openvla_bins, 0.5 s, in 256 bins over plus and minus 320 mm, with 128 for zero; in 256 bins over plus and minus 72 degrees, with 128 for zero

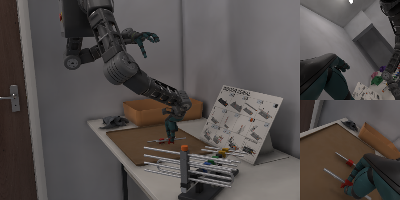R 98 179 1724, 4 98 20, -30 -18 94, 2, tips 15 35 124, 16 61 125, 7 44 72, -10 40 63. L -3 -272 1959, 45 79 -42, -39 59 70, 96, tips 15 12 123, 21 -106 124, 4 -106 125, -13 -107 122. Base. Camera 579, -4 -98 -20

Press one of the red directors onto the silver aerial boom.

159 112 88 130 161 135 0 128 128 128 128 128 128 128 128 126 128 128 126 128 128 128 128 128 128 255 128 128 128 128 128 128 128 128 128 128 128 128 128 128 128
